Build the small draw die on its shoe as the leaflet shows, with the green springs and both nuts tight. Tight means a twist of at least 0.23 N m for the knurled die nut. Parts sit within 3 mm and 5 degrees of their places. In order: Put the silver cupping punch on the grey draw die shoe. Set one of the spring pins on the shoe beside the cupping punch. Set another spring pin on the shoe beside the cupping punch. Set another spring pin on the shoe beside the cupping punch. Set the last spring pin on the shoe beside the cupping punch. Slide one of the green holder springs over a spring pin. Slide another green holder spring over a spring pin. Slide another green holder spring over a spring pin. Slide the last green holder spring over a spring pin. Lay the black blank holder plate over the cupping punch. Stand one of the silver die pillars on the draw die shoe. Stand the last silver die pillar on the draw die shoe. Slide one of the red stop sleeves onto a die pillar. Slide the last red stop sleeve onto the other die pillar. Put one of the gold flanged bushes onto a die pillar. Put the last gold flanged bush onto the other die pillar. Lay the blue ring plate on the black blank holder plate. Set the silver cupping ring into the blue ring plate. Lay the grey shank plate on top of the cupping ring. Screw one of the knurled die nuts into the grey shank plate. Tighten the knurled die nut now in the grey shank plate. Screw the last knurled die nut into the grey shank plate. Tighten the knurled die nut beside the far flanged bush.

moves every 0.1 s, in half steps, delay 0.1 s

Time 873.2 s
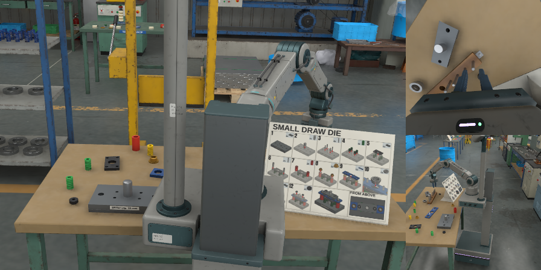C522 R611675664500600499581500441026e568574602

hold
R500512500
R500524500
R498536502
R498538504
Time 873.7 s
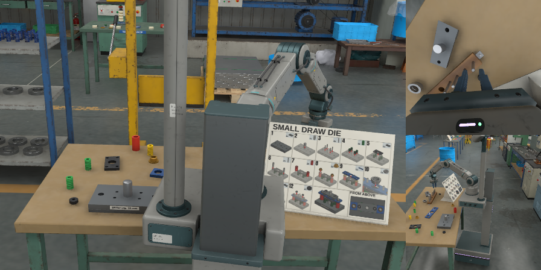C522 R611677664500600499581500441026e568575603

R500536504
R502530502
R500524500
R498518498
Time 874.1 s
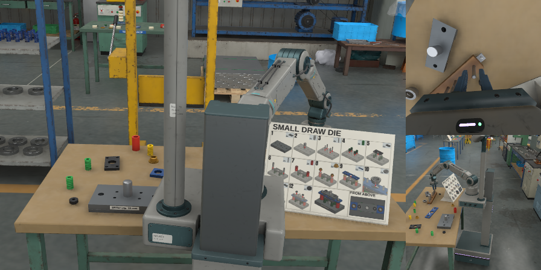C522 R611685665500600499581500441026e569581605

R498512498
R498508500
R500504500
hold
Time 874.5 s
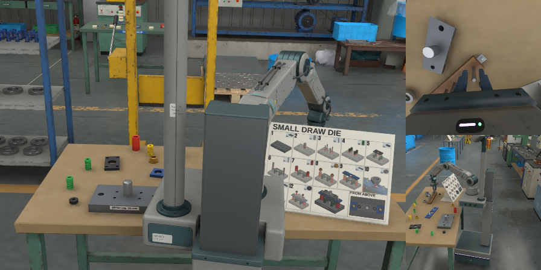C522 R610688665500600499581500441026e570582605

R500498500500502500474
R500498500
hold
hold
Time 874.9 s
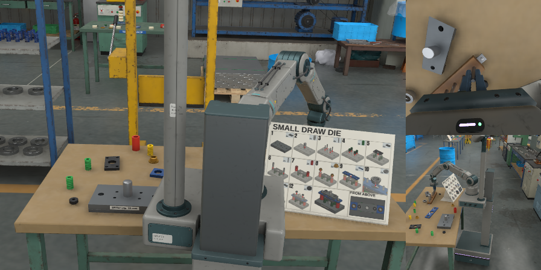C522 R611688665500600499581500441009e570582605

hold
hold
R500492498
R500484498
R500470498
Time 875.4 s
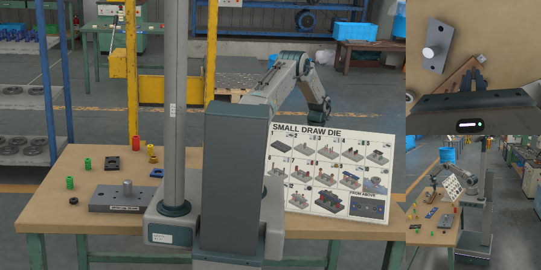C522 R611686665500600499580500441009e569581605

R500462498
R500464500
R500476500
R500488502
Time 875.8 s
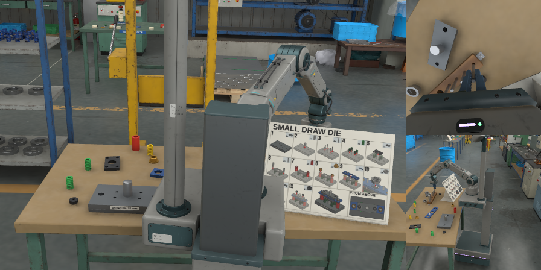C522 R611680665500600499581500441009e569577603

hold
hold
hold
R487486489500494500500
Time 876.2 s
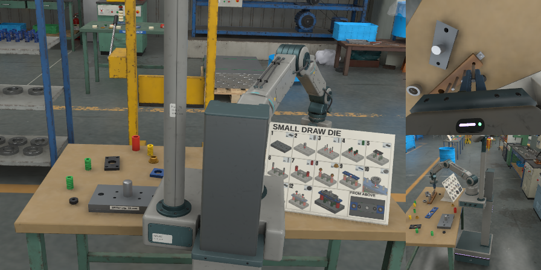C522 R611679665500600499581500441009e568576603

R470468479500486500500
R448448461500476500500
R432442444500468500500
R421440429500460500500
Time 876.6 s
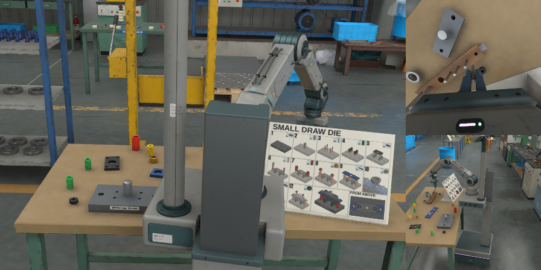C522 R603672659500600500587500451009e565567600

R416444421498458500500
R409454428498458500500
R400466439498458500500
R383480457498458502500
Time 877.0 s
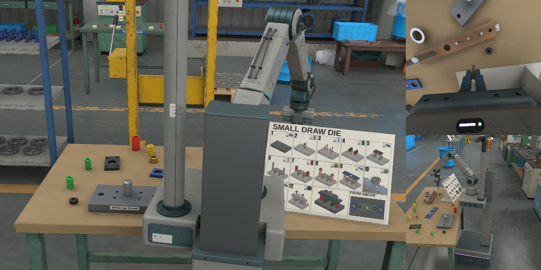C522 R585661643501600500598499480009e556546588

R373492476498460502500
R369502492500462500500
R365508501500462500500
R364510503500464500500
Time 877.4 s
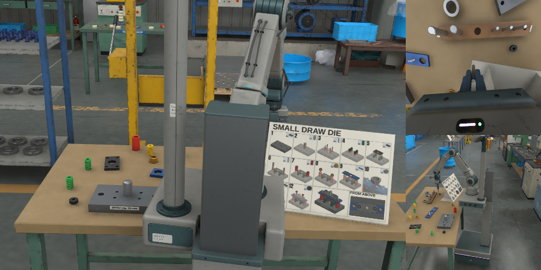C522 R555660638501600500599499512009e543536583

R364510505500466500500
R366510505500468500500
R366510505500468502500
R369512500500470502500
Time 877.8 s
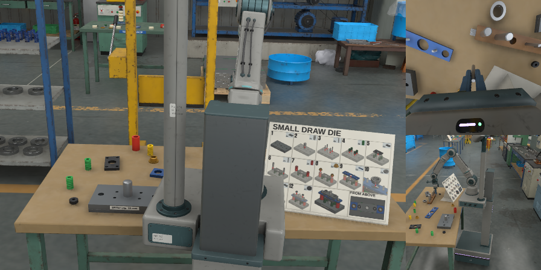C522 R530662639501600500594499533009e533536584

R375516494500472500500
R378520481500472500500
R381522471500474500500
R380518459500478502500
